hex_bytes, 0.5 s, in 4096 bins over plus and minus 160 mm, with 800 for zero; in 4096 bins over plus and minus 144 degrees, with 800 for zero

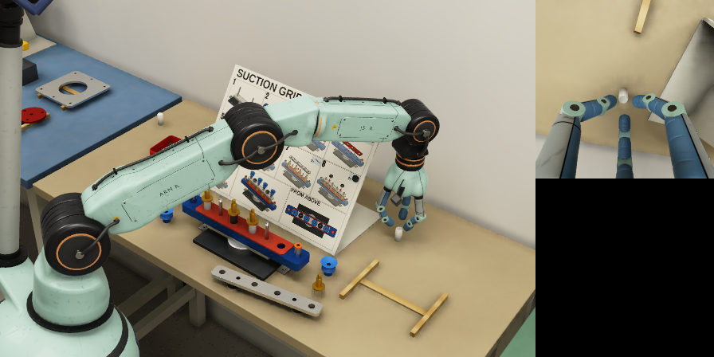R 312 1063 1354, -1 100 0, -61 -1 79, 27, tips 0 -22 146, 18 10 146, -19 10 146. Base. Camera 1966, 1 58 82, 100 -2 0

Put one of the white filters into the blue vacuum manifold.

8117D58C2800800800D01800800800800800800800800800800800800
